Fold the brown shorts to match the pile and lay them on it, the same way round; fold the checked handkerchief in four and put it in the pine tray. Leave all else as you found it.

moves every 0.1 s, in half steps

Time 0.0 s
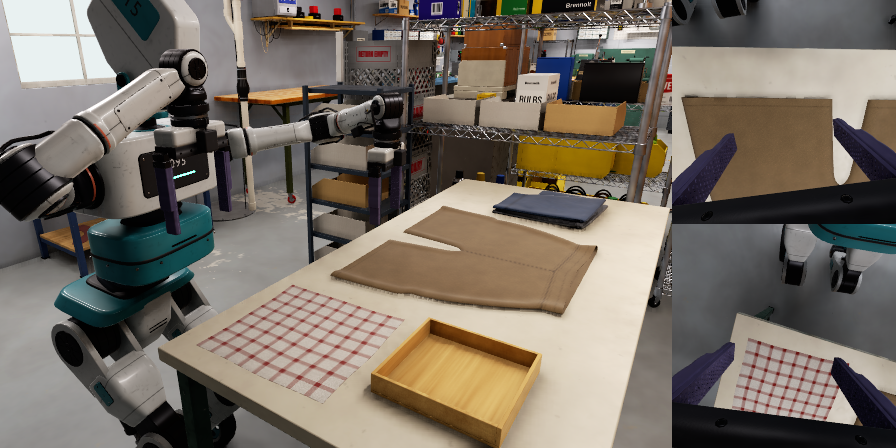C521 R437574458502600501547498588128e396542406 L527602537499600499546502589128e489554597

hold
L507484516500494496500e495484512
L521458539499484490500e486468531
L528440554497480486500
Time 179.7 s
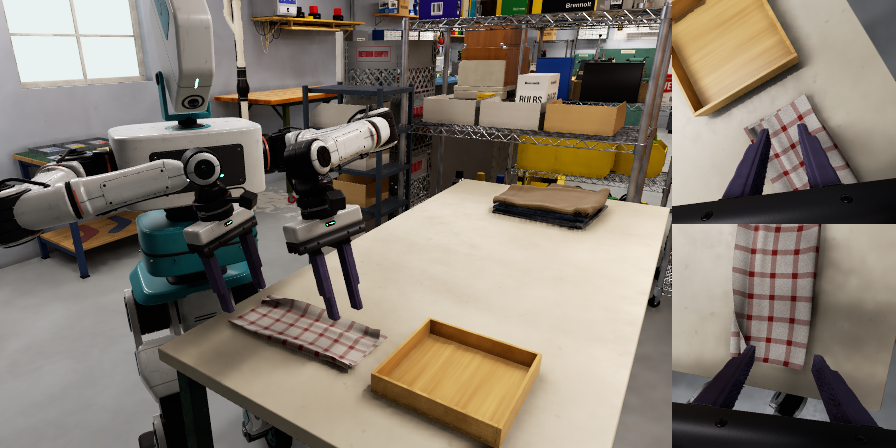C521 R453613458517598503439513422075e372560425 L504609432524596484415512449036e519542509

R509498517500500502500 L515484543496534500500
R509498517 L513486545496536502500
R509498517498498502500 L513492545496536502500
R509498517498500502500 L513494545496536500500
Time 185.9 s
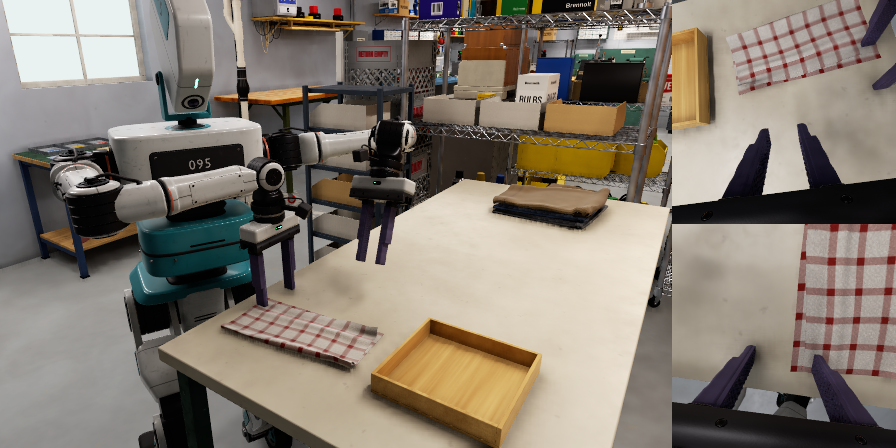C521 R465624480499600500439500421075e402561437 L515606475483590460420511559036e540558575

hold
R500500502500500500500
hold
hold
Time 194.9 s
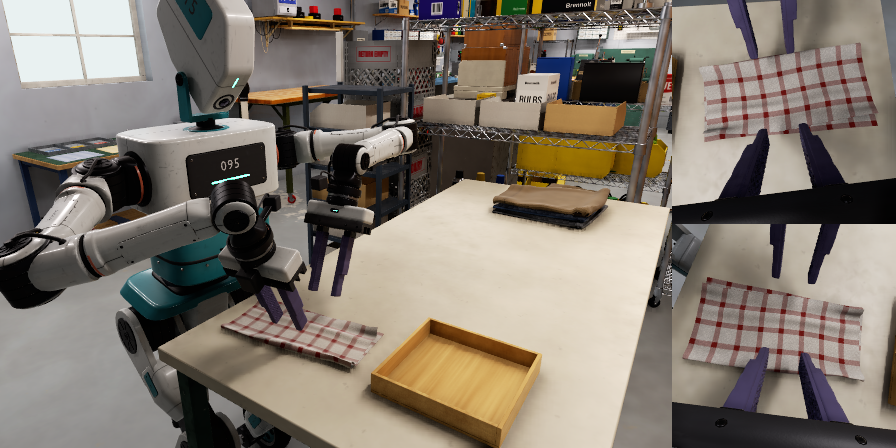C521 R476613433522591534586499449040e391573402 L491615459481590462413502549040e538553553

R469500488500506502500 L475500486500508500500 B504500515
R471500490500506502500 L477500488500506500500 B503500514
R473500494500506500500 L481500487498506500500 B503500512
R477500492500506500500 L485500489498506500500 B503500510
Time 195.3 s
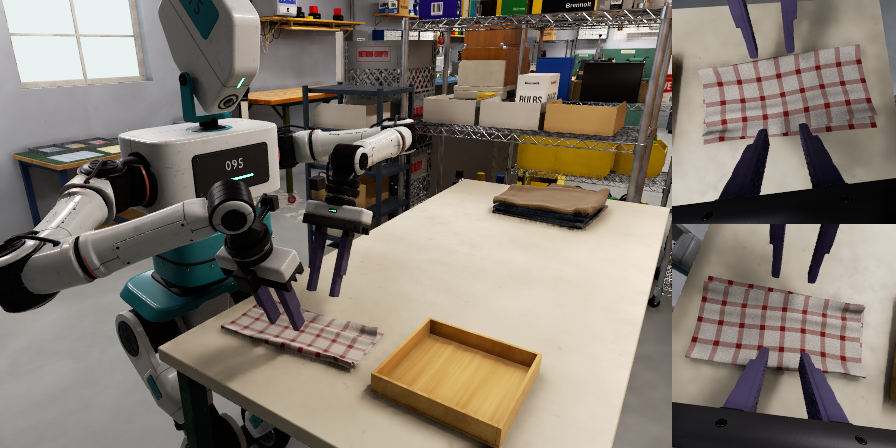C521 R475613433522592534585499448040e390573399 L491615459481590462413502549040e538553553

R481500491502504500500 L485500489500504500500 B502500508
R485500493502504500500 L487500491500504500500 B502500506
R488500495500504500500 L489498493500504500500 B501500504
R492500497 L492500495
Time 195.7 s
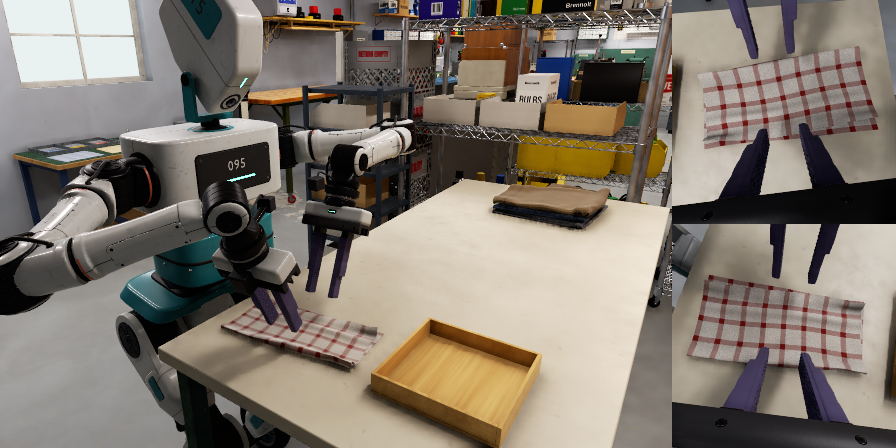C521 R474613432522591534585499447040e389573398 L490615457480590462414502551040e537553551

R492500497 L494500496500502500500
R494500496500502500500 L498500496
R496500498 L500500496
R498500498 L498500498
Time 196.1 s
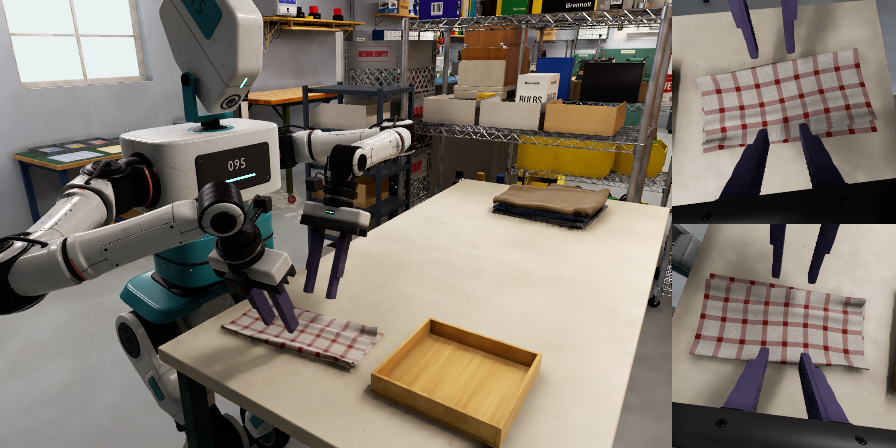C521 R473613431523591534584499446040e387573398 L489615457480590462414502552040e537553550

hold
L500500500
hold
hold
R502510506500498500500 L496510496
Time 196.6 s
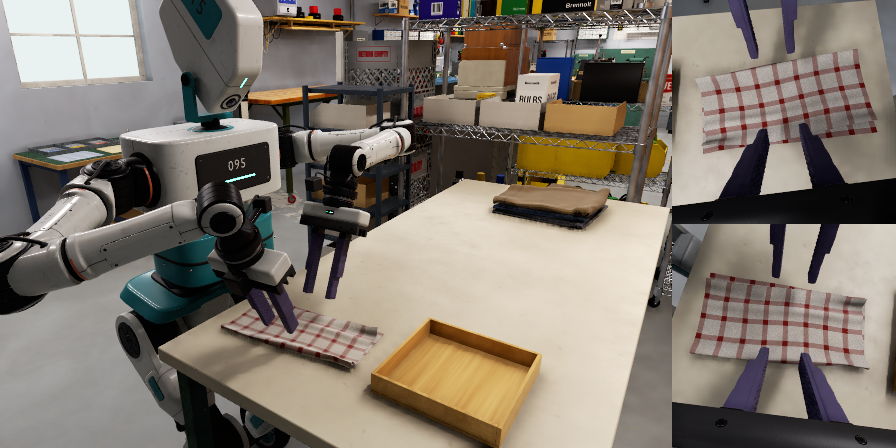C521 R473614431523591534584499446040e387573398 L489615457480590462414502551040e537553550

R505522510 L491520493500498500500
R507530512500496500500 L489526491500496500500
R507530512500496500500 L491528491
R505526510 L494528494500498500500
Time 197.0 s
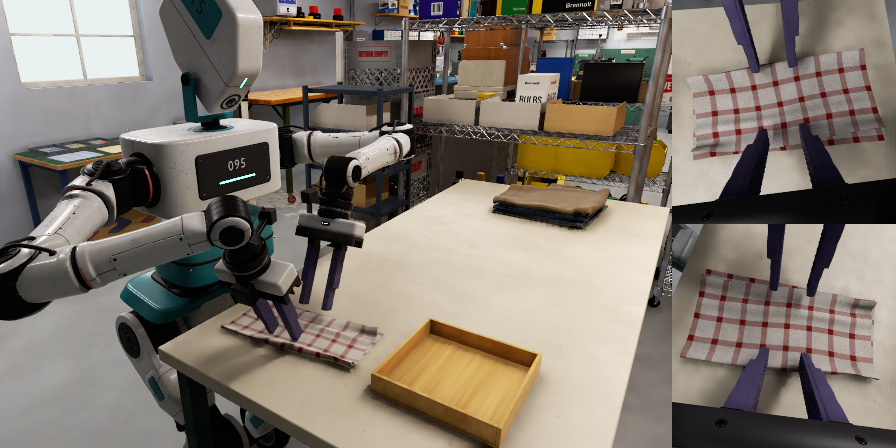C521 R474620433522591535586499448040e389575398 L487621455480590462413502550040e536556548

R502524506500498500500 L494526496
R502520504 L494520498500498500500
R500516502 L498514498
R498510502 L500508500
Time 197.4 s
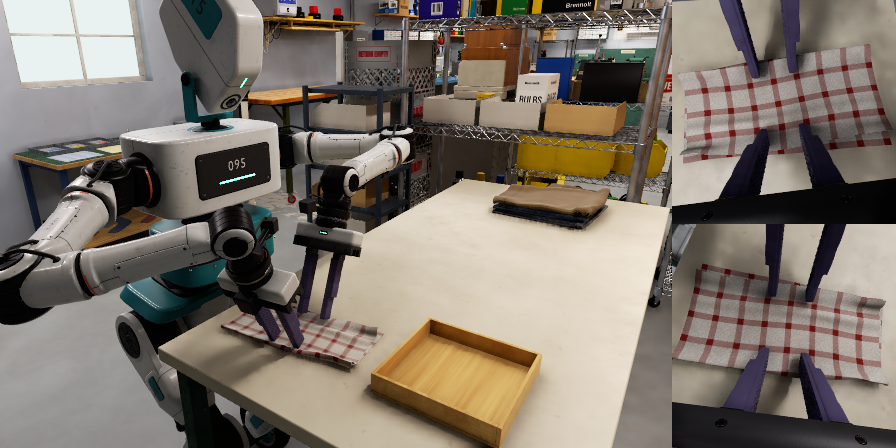C521 R474624434522591535586499449040e389577399 L486625454481590462413502549040e536558546

L500502500
hold
hold
L500502500
R500504500 L500504500
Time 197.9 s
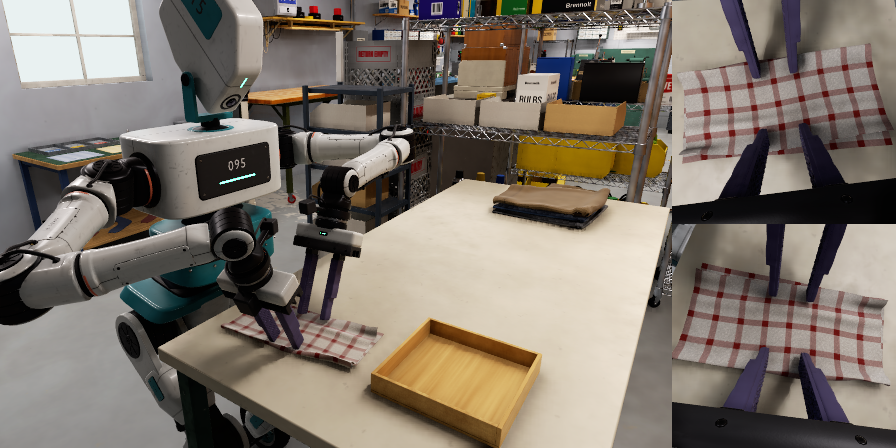C521 R474624434522591535586499449040e389577399 L486625454481590462413502549040e536558546

R500508500 L500508500
R500508500 L500508500
R500510500 L500510500
hold
hold
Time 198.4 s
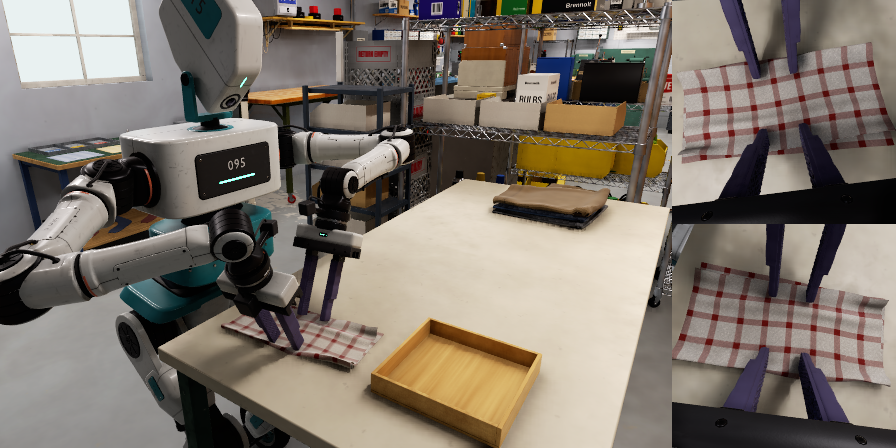C521 R474624434522591535586499449040e388577399 L486626454481590461413503549040e536558546

R500508500
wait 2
R500508500500500502490 L500510502500500500490
R500508500500500502490 L500510502500500500490
R500510500500500500490 L500510500502500500490
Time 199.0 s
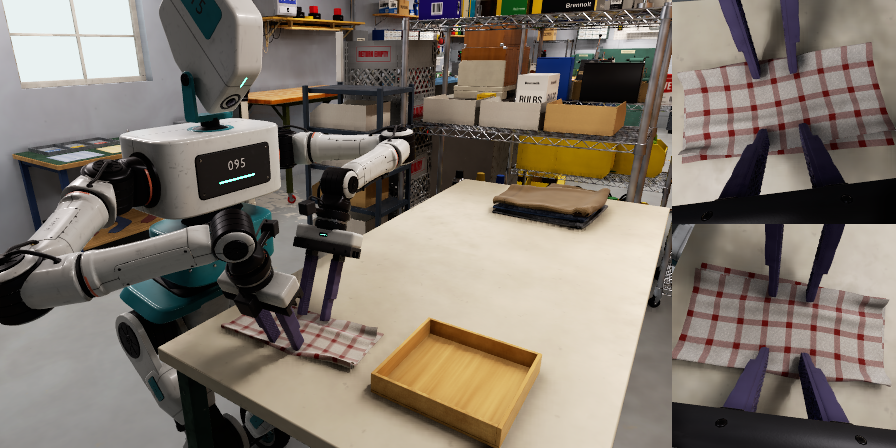C521 R474624434521591535586500449037e389577399 L486626454481590461413503549039e536558547

hold
R500508498500500500490 L500510502502500500490
R500508498500500502490 L500510502502500500490
R500510500500500502490 L500510502502500500490
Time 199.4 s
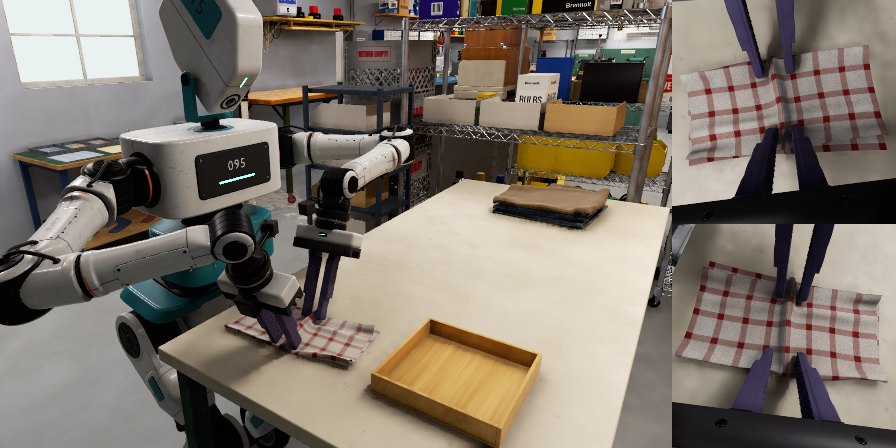C521 R474624434521591535586500449023e389577399 L486626454481590461413503549021e536558547

L500510500502500500490
R500510500500500500490 L500510500502500500490
R500508500500500500490 L500510502502500502494
R500510500500500502490 L500510502502500502494
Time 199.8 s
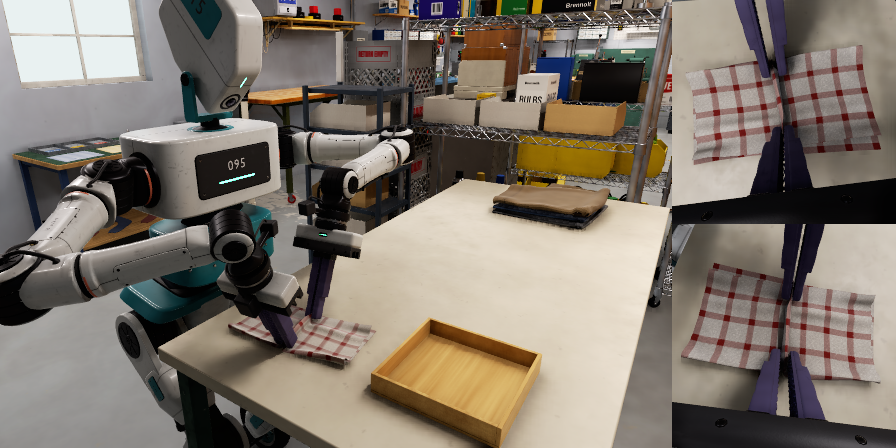C521 R474624434522591535586499449011e388577399 L486626454481590461413503549003e536558547

R500510500500500502494
R498508500500500500495
R498508500500500500495
R500510500
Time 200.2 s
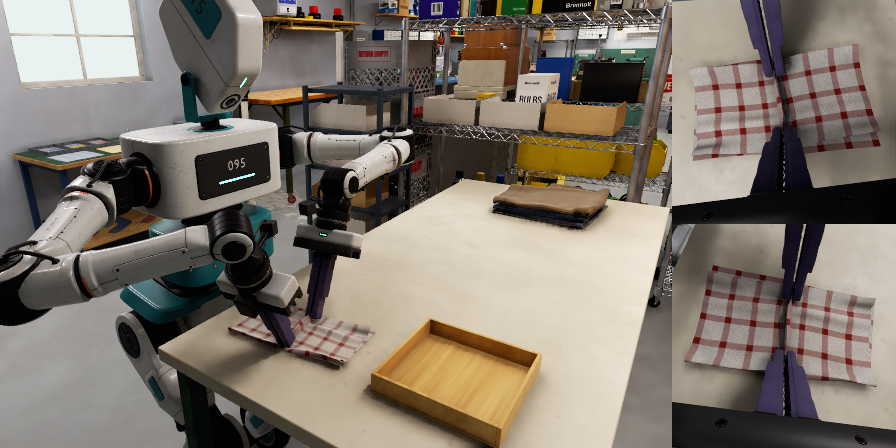C521 R474624434522591535586499449003e388577399 L486626454481590461413503549003e536559547

hold
hold
hold
hold
L500512502
hold
hold
L500510502
hold
hold
R500508498
hold
R500510500 L500512502
hold
L500510502
hold
hold
hold
L500512502
R500508500
hold
R500510500 L500510502
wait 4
L500512502
hold
hold
L500510502
hold
hold
hold
R500508498
L500512502
R500510500
hold
L500510502
hold
hold
hold
L500512502
hold
hold
R500500500 L500502502
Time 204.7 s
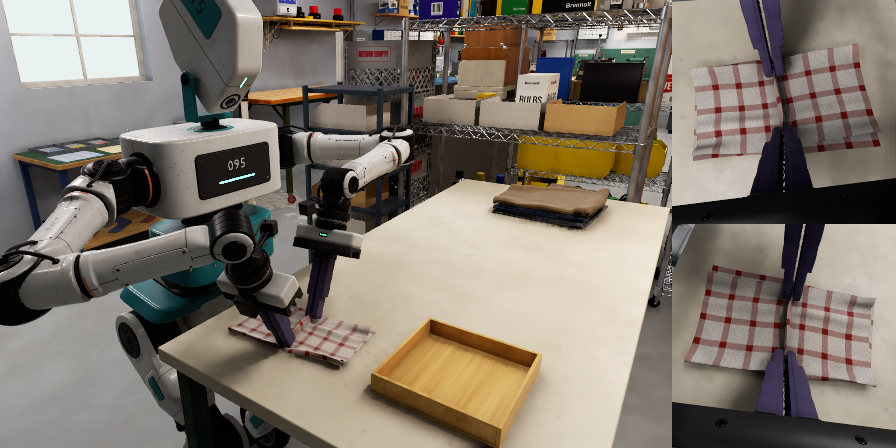C521 R474624434522591535586499449003e388578399 L486626454481590461413503549003e536559547

R498490500 L500492504
R500480500 L502482502
R500472500498500500500 L502474500
R500472500 L502472500
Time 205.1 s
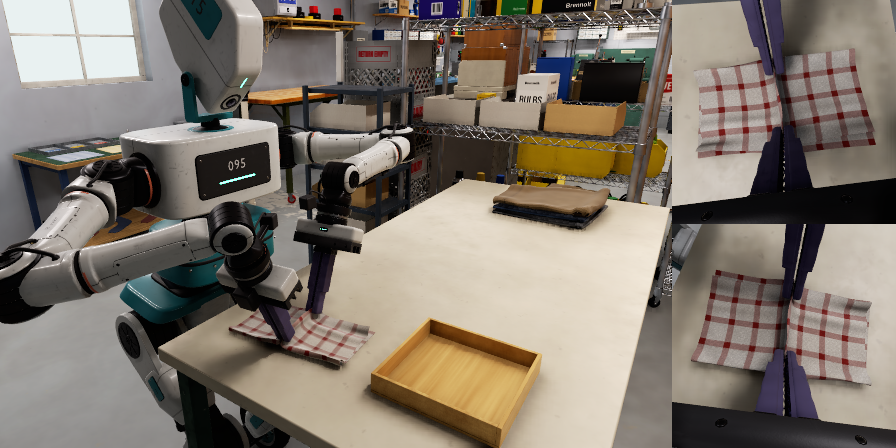C521 R474621434521591535586499449003e389576398 L486622455481590462413502549003e536557547

R500470500 L502470500
R500466498500500502500 L502466500
R500464498 L500464500
R500462500 L500462500
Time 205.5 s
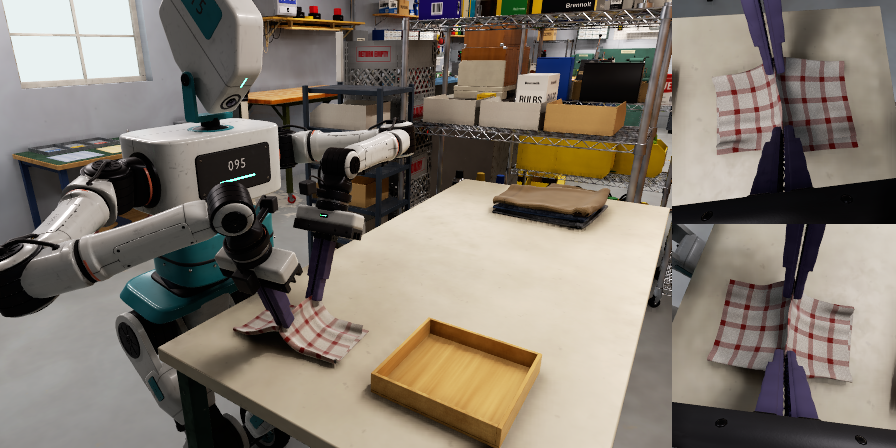C521 R474613434521591535586500449003e391573398 L486615454481590462413502549003e536554547

R500460502 L500460500502500498500
R500454502498500498500 L502456500
R502450500 L502450500500502498500
R504446500 L504446500498502498500
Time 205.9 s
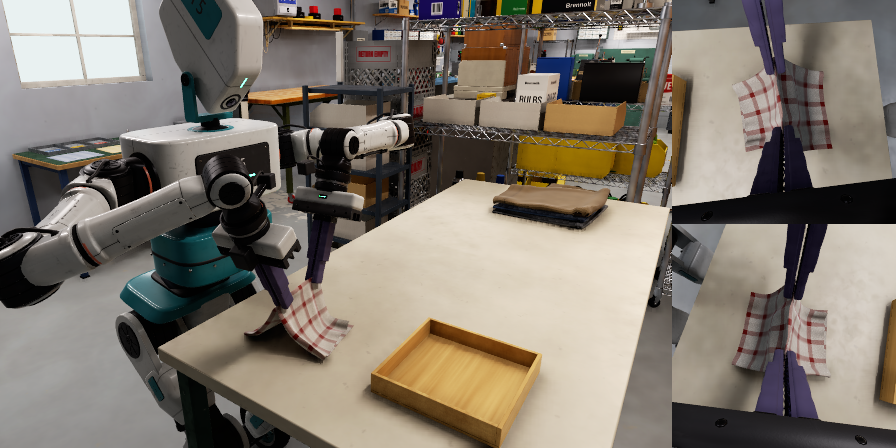C521 R474603434522592534586499449003e393570398 L487605454482591462413503549003e535549547

R506444498500500498500 L506444496
R506448496498502496500 L508448495500500498500
R508452493498502496500 L508452493498500496500
R516456493498502494500 L513456489495502492500
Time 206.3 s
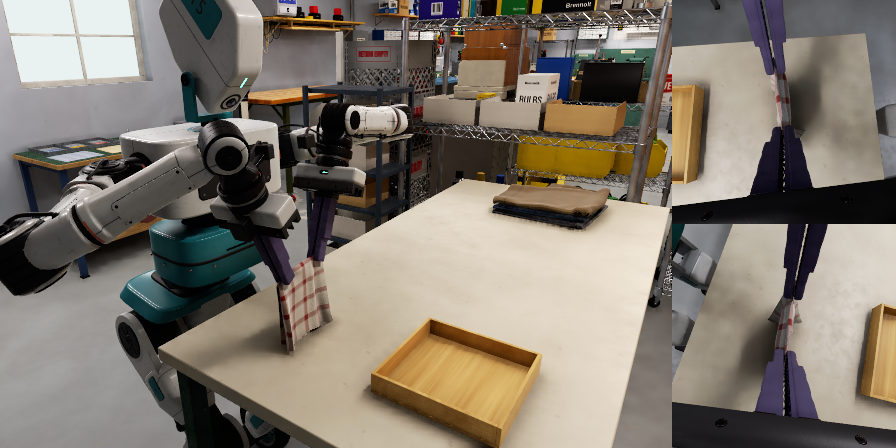C521 R475593434524591533585497448003e396565398 L488595454483591461413505550003e534544547

R523460490495502490500 L521460486495504490500
R535466483493502488500 L533464481493504488500e492476501
R545470479491504489500 L544470477493502486500
R551476478493504488500 L552474474493502488500
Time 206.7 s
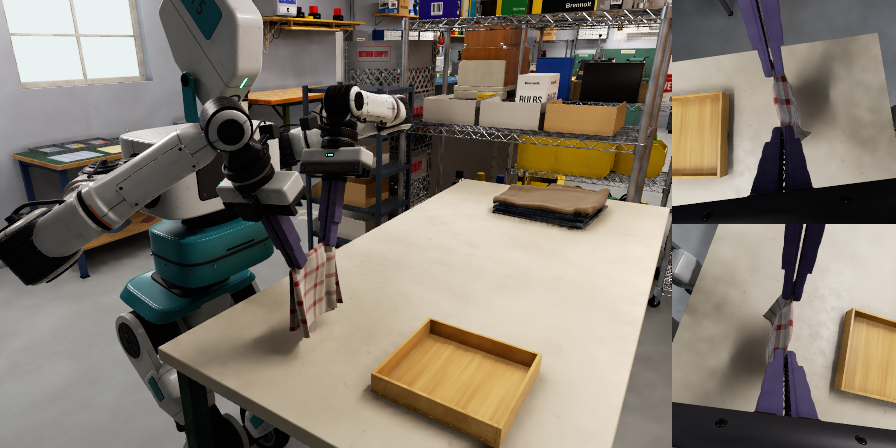C521 R481585431530591529584489447003e400561398 L494586450489590458415514551003e532539547

R554482474493502486500 L556480472493504488500
R562488467491504485500 L564486469491504487500
R569494463489504485500e525488506 L572492465489504485500
R577496456489504485500 L583496458489504483500
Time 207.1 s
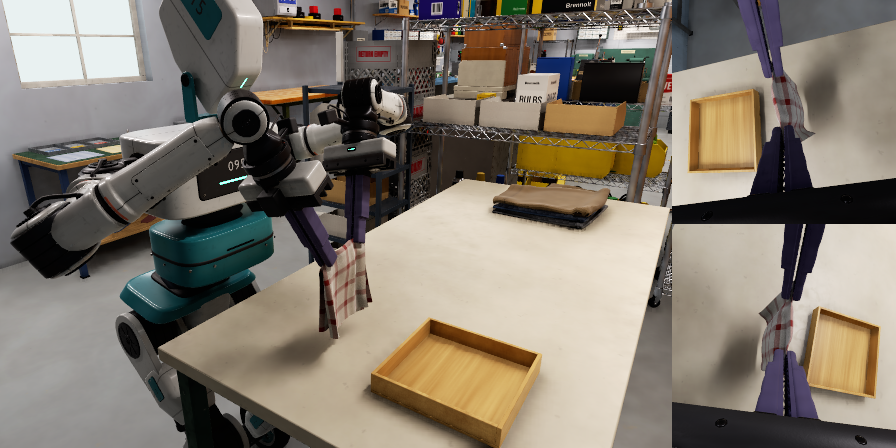C521 R494581425540589523581477446003e406559400 L507582444496588453419524553003e532539546

R585496454491504483500 L589498453489504483500
R585498454491504483500 L587498451489504485500
R581498456489506485500 L583498454491502485500
R573500458489506485500 L577498458491502487500
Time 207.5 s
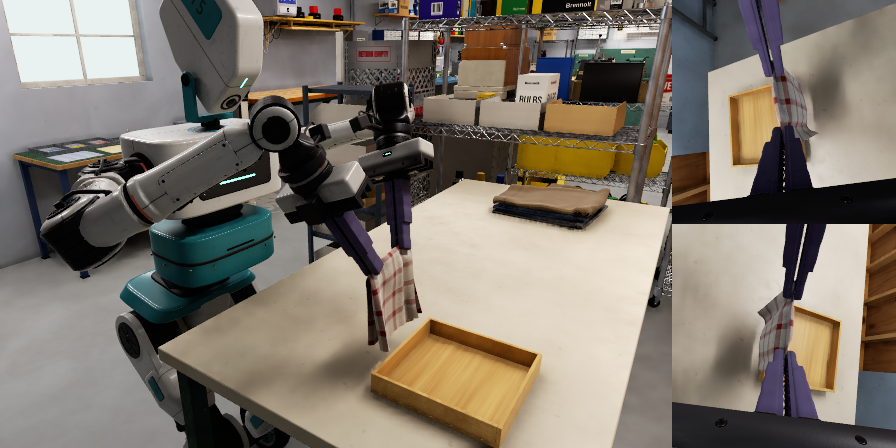C521 R514580414551585514576463446003e415558403 L528581432505584446425539553003e532542542

R565502459491504487500 L571500461491502487500
R561504459493502488500 L563500459491502489500
R559502463493502488500 L557502462491500489500
R554502466491502489500 L552502466493500490500
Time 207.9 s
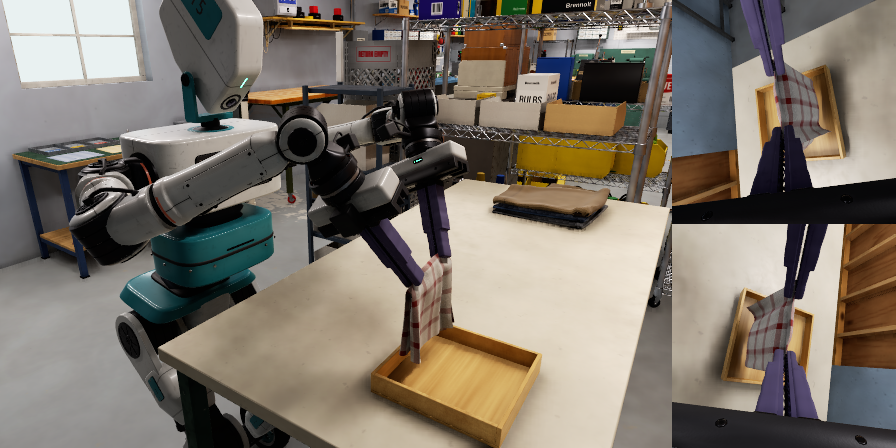C521 R526581406558581509572455447003e422558406 L540581425510580441428547552003e530544538

R548502468493502490500 L548502468493500490500
R544502471493502490500 L544502469493500490500
R540502475493502490500 L542506473493500492500
R536502477495502492500 L538504475495500492500
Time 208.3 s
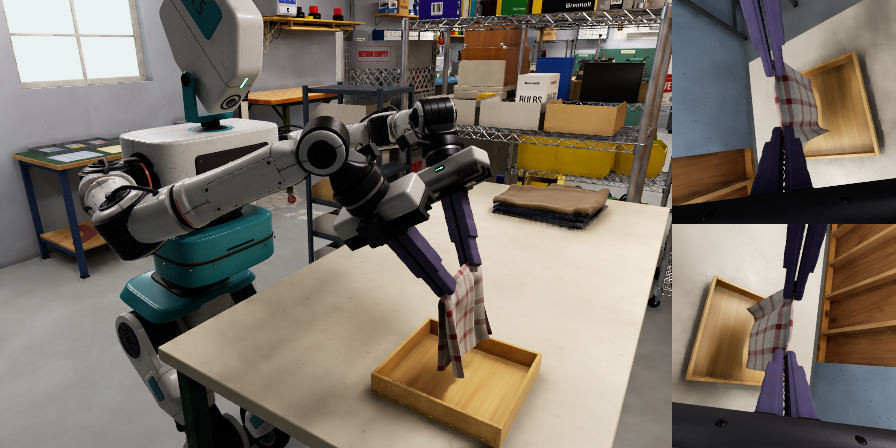C521 R537581399564577504567447449003e428558409 L552582417515576437432554549003e528547532

R533504480496500494500 L532504478495500492500
R519502487 L519502487
hold
hold
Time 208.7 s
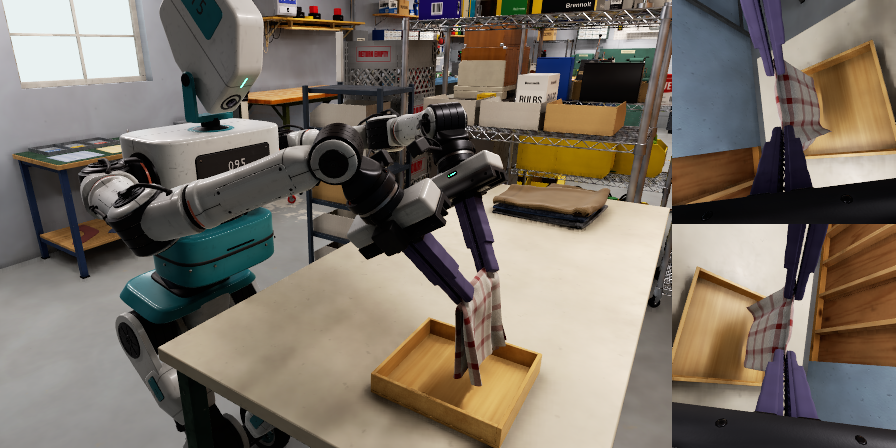C521 R542582396565576503566445450003e431558411 L556582414518575436434557549003e527548530

R500498500500502498500
R500500500
R500502500500500500500
hold
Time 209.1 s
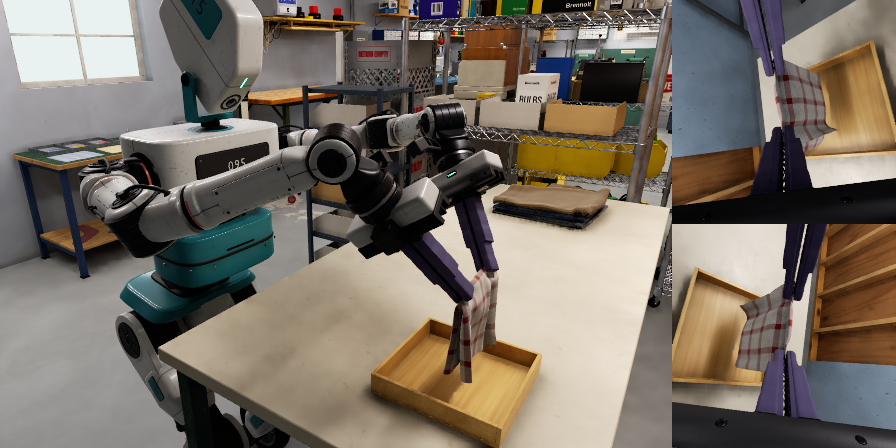C521 R542582396566575502565444449003e431558411 L556582414518575436434558548003e527548530

R500500500
hold
hold
hold
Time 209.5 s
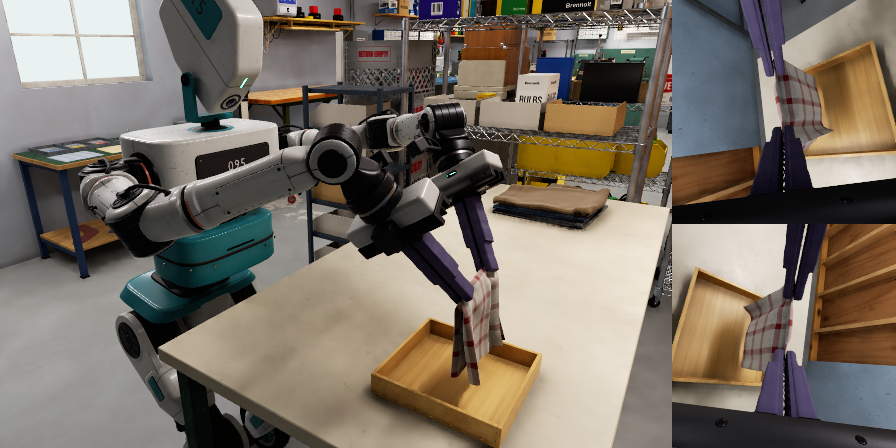C521 R542582396566575503566444449003e431558411 L556582414518575436434558548003e527548530

hold
hold
hold
hold
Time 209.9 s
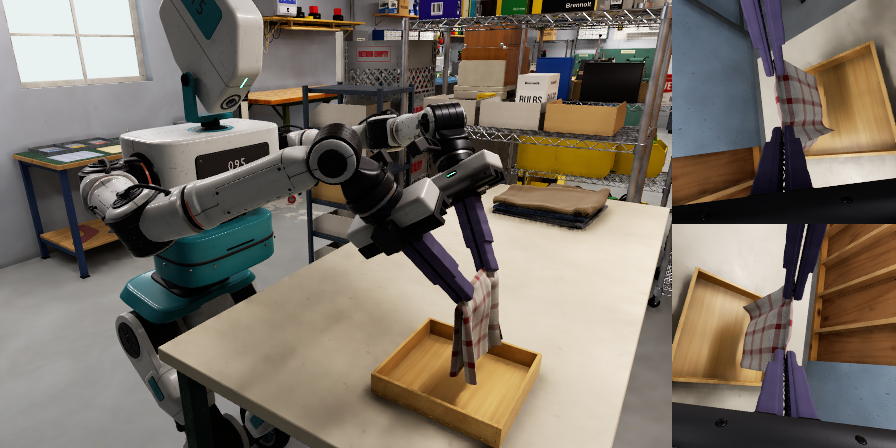C521 R542582396566575503566444449003e431558411 L556582414518575436434558548003e527548530

hold
hold
hold
hold
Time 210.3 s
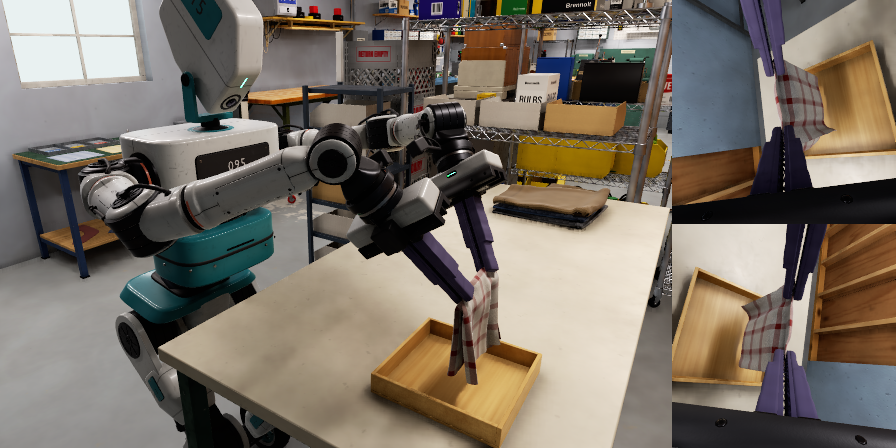C521 R542582396566575503566444449003e431558411 L556582414518575436434558548003e527548530

hold
hold
hold
hold
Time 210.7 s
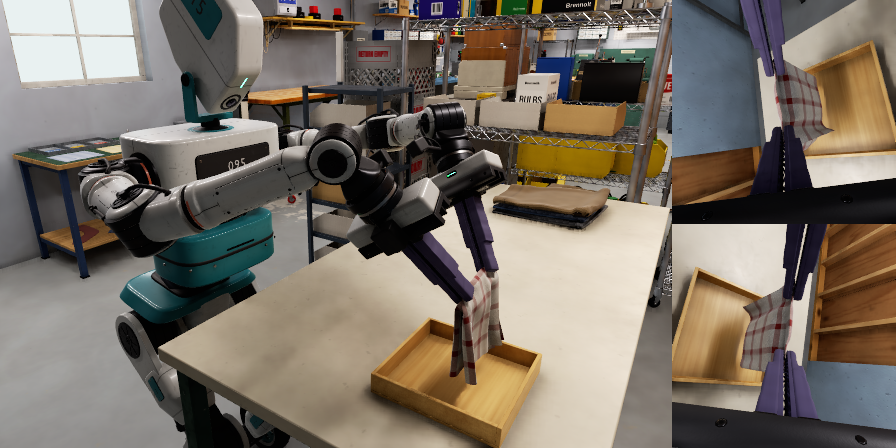C521 R542582396566575503566444449003e431558411 L556582414518575436434558548003e527548530

hold
hold
hold
hold
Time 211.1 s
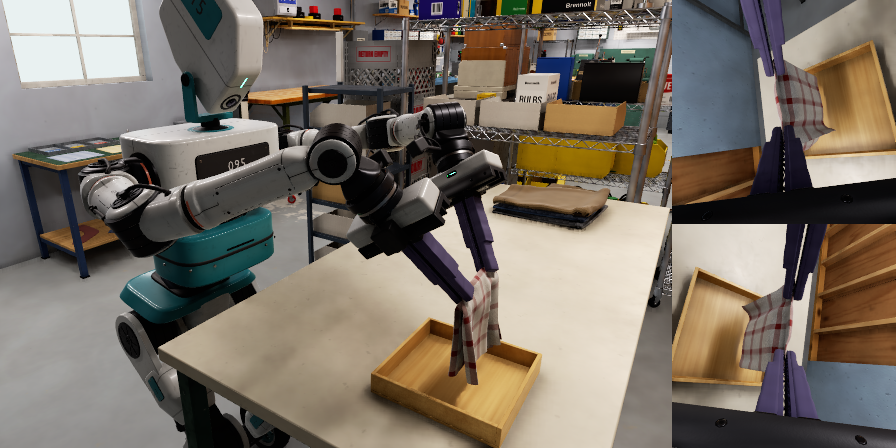C521 R542582396566575503566444449003e431558411 L556582414518575436434558548003e527548530

hold
hold
hold
R506500498 L506502498
R512502493498500498500 L512506493498502498500
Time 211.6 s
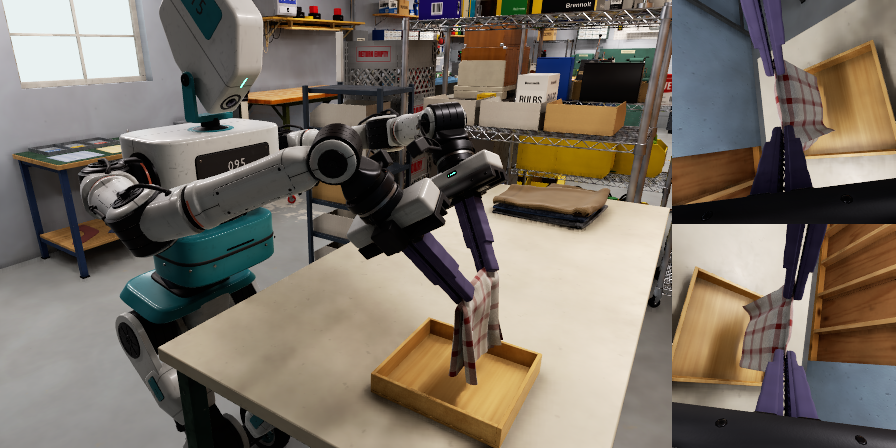C521 R542582396566575503566444449003e431558411 L557582414518575436434558548003e527548529

R516504493498500496500 L513508491496502498500
R516508493 L516508493496500498500
R516508493498500496500 L516508493498500496500
R515510491 L517510491498500496500
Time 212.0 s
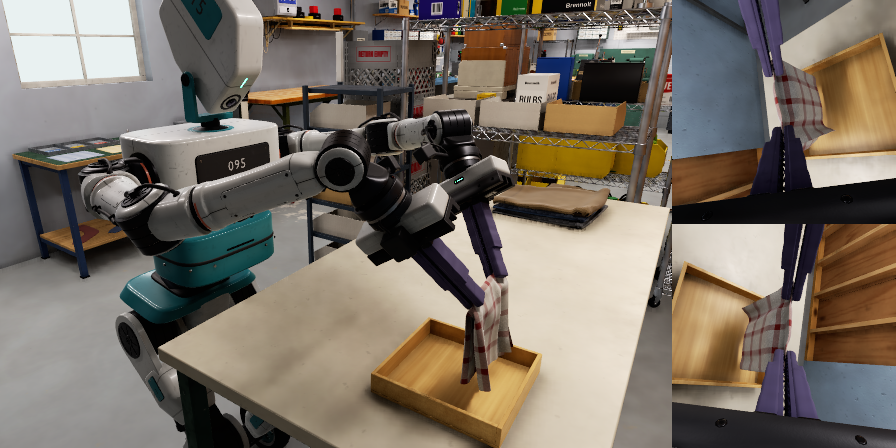C521 R545583395568574502564442450003e434558413 L560584412519573434436560548003e527550528

R517514491498500496500 L517514491496500496500
R519516491498502494500 L517518491496500496500
R519520491496502494500 L519520493496500494500
R517522491496500494500 L517520491
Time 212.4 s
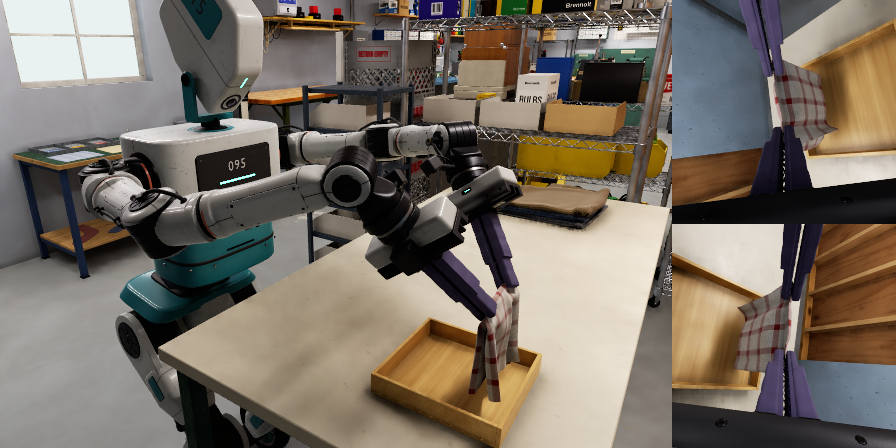C521 R549587392570571500562439451003e435560414 L564588410521570432437563546003e527552528

R517522493 L519522493498500496500
R519522493498500496500 L519520491498500496500
R517518493 L517518493498500496500
R512516493498500498500 L514516493
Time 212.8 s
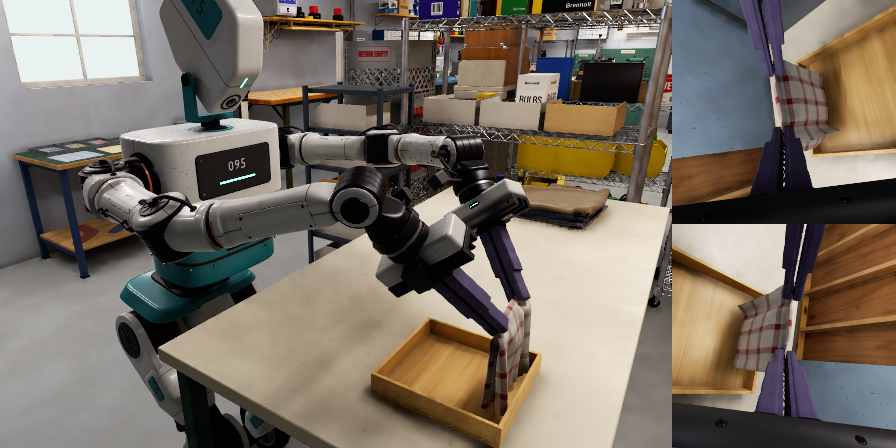C521 R553592391572569499561436452003e438562416 L568592409522569431439565545003e526555526

R504514498 L506516496
R494518502500500502500 L494516502500500502500
R483520509502500504500 L483518509502500504500
R477520514504500504500 L475520516504500504500
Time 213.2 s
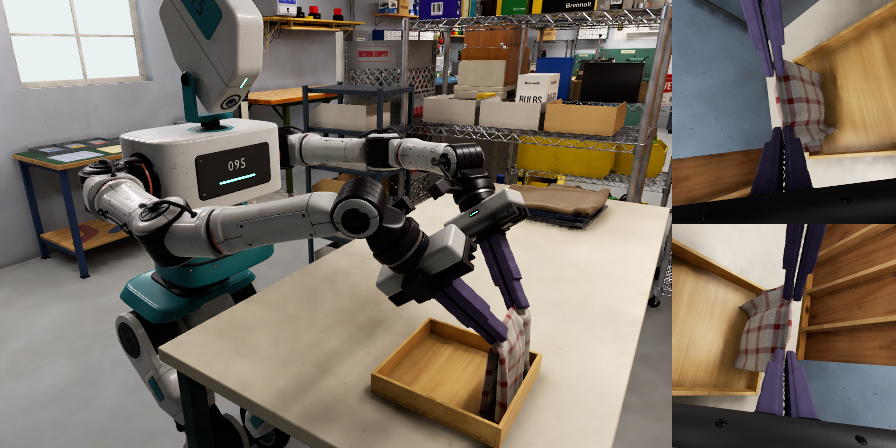C521 R552595391571570499561437452003e437564415 L567596409522569431438565545003e526557526

R471522514504500506500 L471524518504500506500
R469526516505500508500 L469526518505500508500
R469530518507500510500 L469530518507500510500
R467532519507500510500 L465534519507500510500
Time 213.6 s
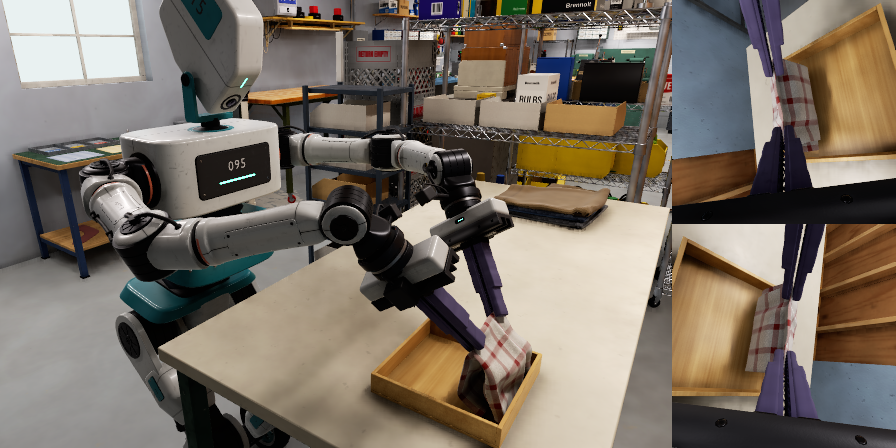C521 R546601395568574501564442450003e431568411 L560602413518573434435560548003e529558531

R467534520507500510500 L465536519507500510500
R467536519507500510500 L465536519507500510500
R469534516509500509500 L467534517507500510500
R471534514509498509500 L469534516507502510500
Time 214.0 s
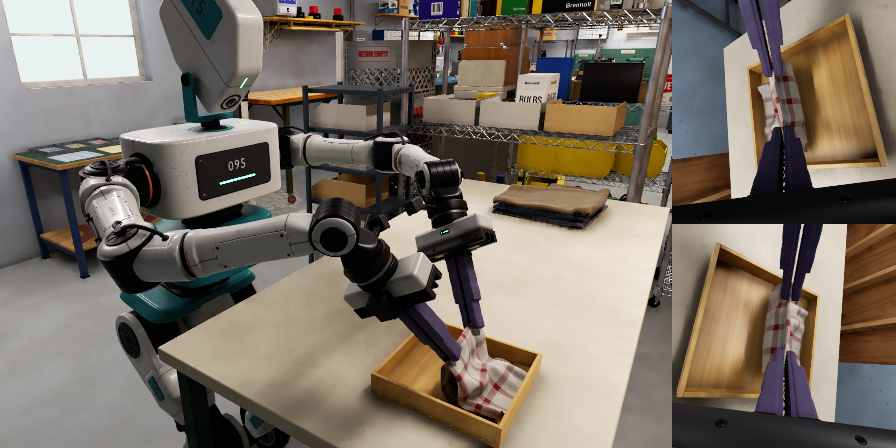C521 R540607398563577504567448447003e426571408 L554609416514576437432554550003e531561534

R473532514507498510500 L473532514507502510500
R475530514505500508500 L477530514507500508500
R477526512505500508500e492508495 L479526512507500508500e500500502
R481520509505500508500e494508498 L481522509504500506500
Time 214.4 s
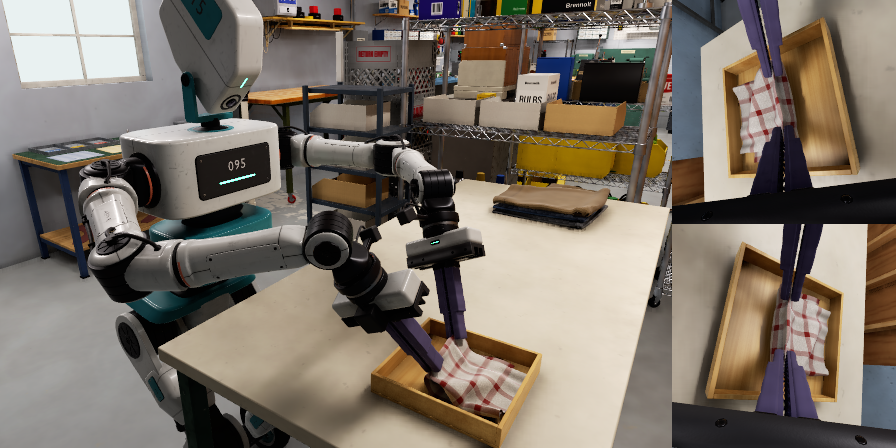C521 R533615402558581509571456445003e423574407 L547616420508580441429546553003e532562535

R485516509504500506500 L484514507504500506500
R487514509504500504500 L488512507504500506500
R488512507502500504500 L488510507
R490508505502500504500 L490508507502500504500
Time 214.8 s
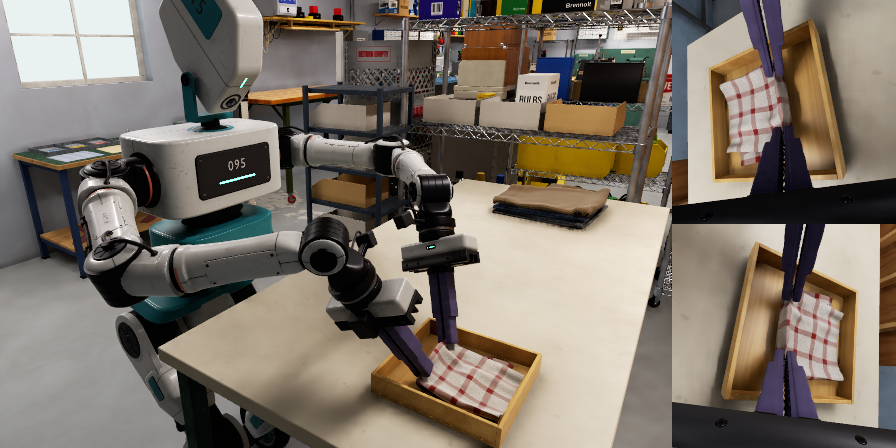C521 R530618403555583511572460444003e422575407 L545619421505582443427542554003e532562535

R492506505502500504500 L492506507502500504500
R496504502502500504500 L494504502502500504500
R498502502 L498502502
hold
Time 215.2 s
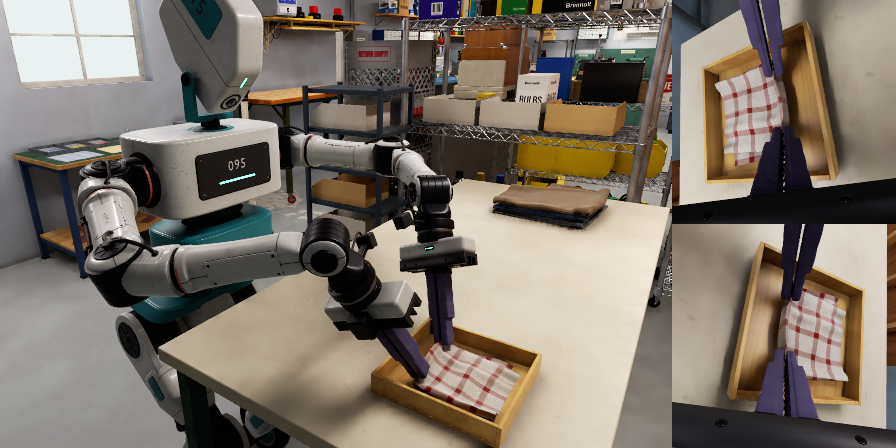C521 R529619404553584512573462443003e422575407 L543620422503583444426540554003e532563535

hold
hold
R496504502500500500511 L496502502502500500511
R492506505502498500500 L494502502
R492506505502498502500 L494502502
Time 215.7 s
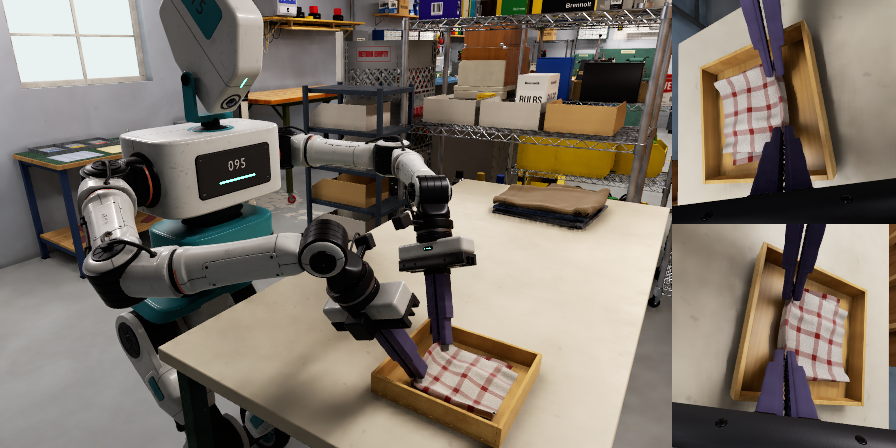C521 R528620405553584513573462443011e421576406 L543620423503583445426539555003e532563535

R494502502502500504500 L496500502502500502500
R494498504504500506500 L496498504504500506500
R492496505504500506500 L492496505505500508500
R492492505505500508500 L490494507505500508500
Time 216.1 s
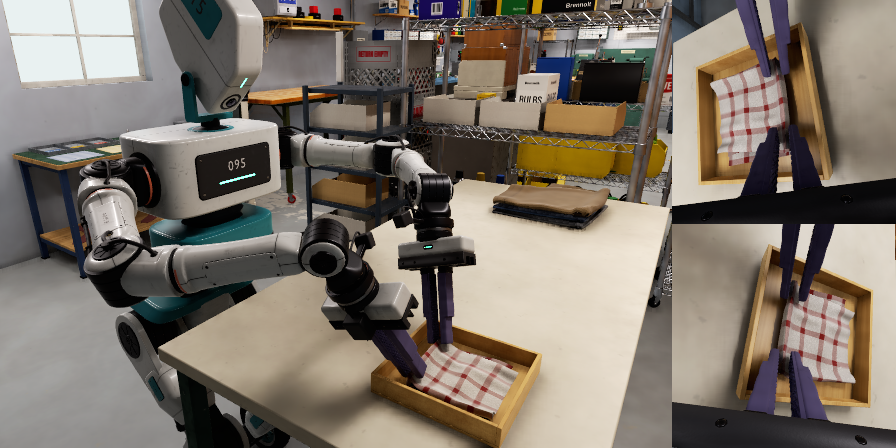C521 R527620405550585515575466443014e422575407 L542620423501585447425536555014e531562534

R492488505505500508500 L492488507507500508500
R492482507504500506500 L494482504504500506500
R492478505 L494476504502500504500
R496466500 L500468504500500500500
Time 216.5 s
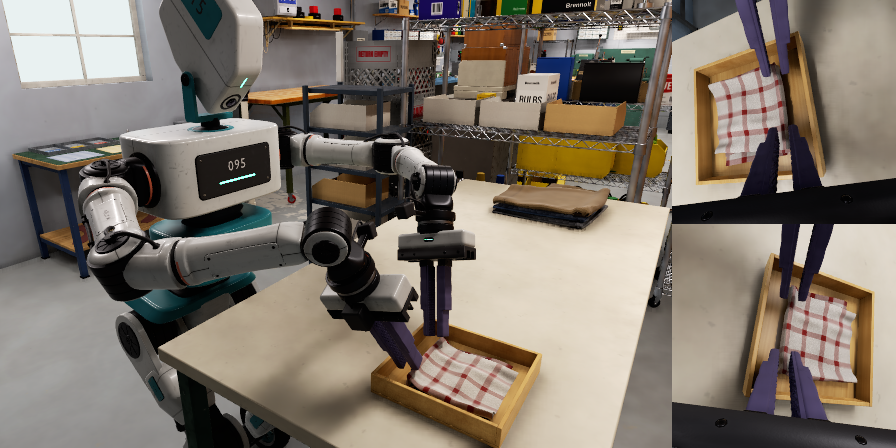C521 R525616407546587517576471442014e423572407 L540616425497586450423530556014e531561534

R500458496 L506458502
R504454494498500498500 L510452499498500496500
R508454493498500496500 L512452499498500496500
R504472496 L508470499
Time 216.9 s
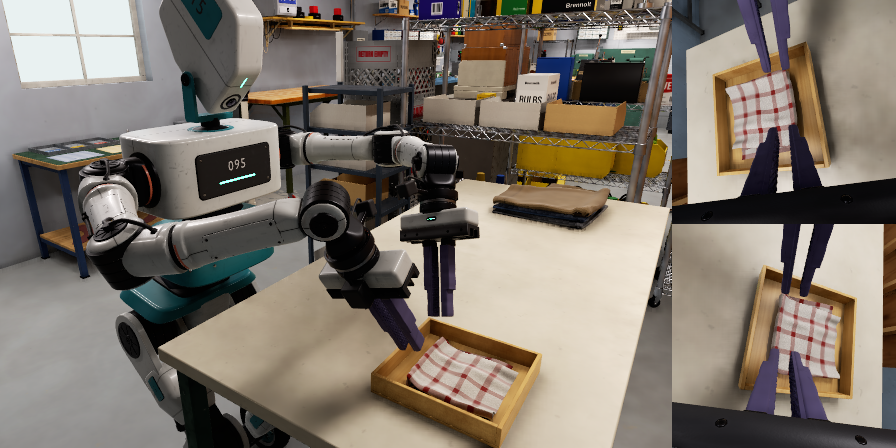C521 R526606406548586517575470442014e424568407 L542607425499586448424533556014e531556534

R502490498
hold
hold
R518524499502500506500 L507524485504500506500
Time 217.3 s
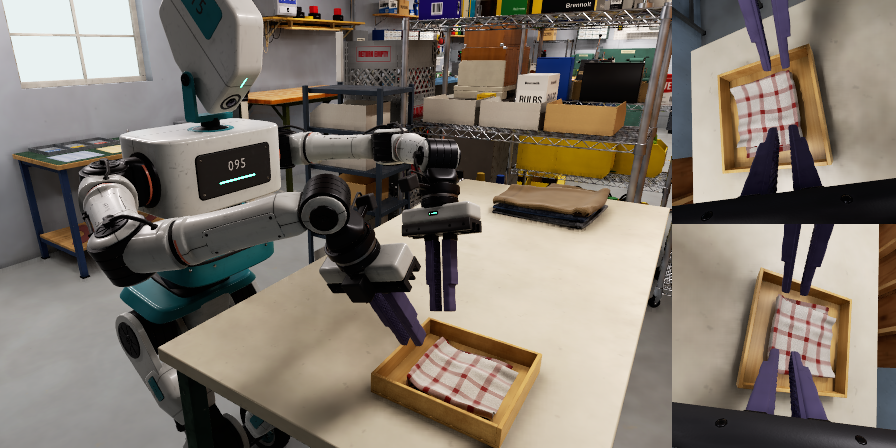C521 R526605405548586517575469442014e425567407 L542605425499586448424533556014e531555534

R532546496507500510500 L514548473507500512500
R530554500507500512500 L510558475507500512500
R514546503505502510500 L499548488507500508500
R499532508502502506500 L490532499504500504500
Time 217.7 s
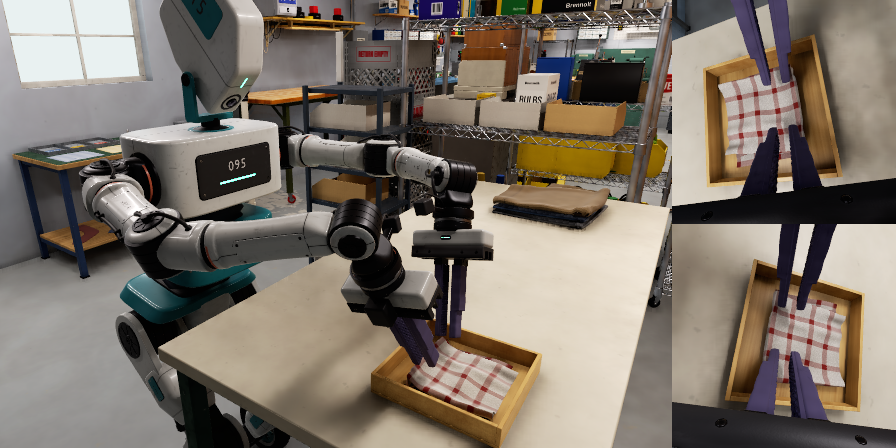C521 R531615405541589521577478440014e435568414 L544616420492588453422524558014e525561523

R490524507502500504500 L488524505502500504500
R488518507502500504500 L488516507502500504500
R488514507 L488512507502500504500
R490512505 L490512507
